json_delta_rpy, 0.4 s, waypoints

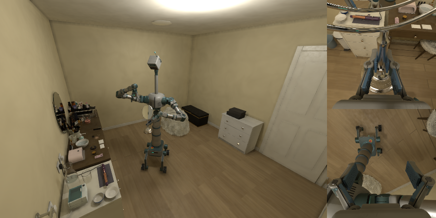R 311 -224 549, 0 0 -100, 0 -100 0, 96. L 527 -8 341, 59 -65 -47, -74 -67 0, 13. Base. Camera 1936 391 1170, -91 -13 -39, -15 99 2

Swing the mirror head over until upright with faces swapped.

{"right": {"position": {"x": -1.7, "y": -1.1, "z": 0.2}, "rotation": {"roll": 0.1, "pitch": -0.1, "yaw": 0.0}}, "left": {"position": {"x": -1.7, "y": -0.8, "z": 2.2}, "rotation": {"roll": 0.1, "pitch": -0.1, "yaw": 0.0}, "grip": 0.00}, "base": {"forward": -53.3, "left": 104.6, "turn_left": 8.2}}
